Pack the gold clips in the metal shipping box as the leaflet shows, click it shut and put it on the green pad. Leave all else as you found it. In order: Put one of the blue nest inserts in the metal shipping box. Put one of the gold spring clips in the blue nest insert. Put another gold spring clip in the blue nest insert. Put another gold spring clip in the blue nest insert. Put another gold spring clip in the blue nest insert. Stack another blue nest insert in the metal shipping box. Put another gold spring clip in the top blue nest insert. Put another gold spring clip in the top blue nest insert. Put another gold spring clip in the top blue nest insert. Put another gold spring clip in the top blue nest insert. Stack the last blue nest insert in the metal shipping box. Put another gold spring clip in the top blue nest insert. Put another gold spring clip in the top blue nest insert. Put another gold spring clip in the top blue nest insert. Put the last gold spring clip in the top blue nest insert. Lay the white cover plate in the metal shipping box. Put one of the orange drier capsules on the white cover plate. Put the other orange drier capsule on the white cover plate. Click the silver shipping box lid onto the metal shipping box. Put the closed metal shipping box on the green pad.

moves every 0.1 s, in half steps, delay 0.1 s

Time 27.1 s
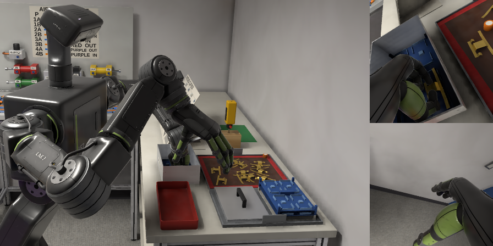C519 R513598468500600500597500476096t515488623i521606624m504606625r487607622l472604602e456590418 L509685627522598497517494402004t517468606i518441608m506457569r490459561l479460555e463609660

L496500495498500512500
L501500498497502519500
L503502499497502523500
L502504501500502518500i500501500
L501506503503500508500t500501500i500499500
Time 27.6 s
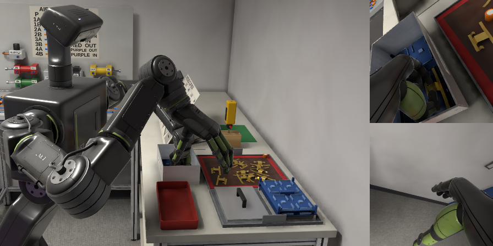C519 R513598468500600500597500476096t515488623i521606624m504606625r487607622l472604602e456591418 L509686627507600495517493402004t517468606i518441607m506457569r490459561l479460555e465610659

L497504505503500504500t500504501i500496500
L497502505500502500500t500505501i500495500
hold
Lt500502500i499497500
L499496497t500500499i499498500m500500501r500500501l500500501
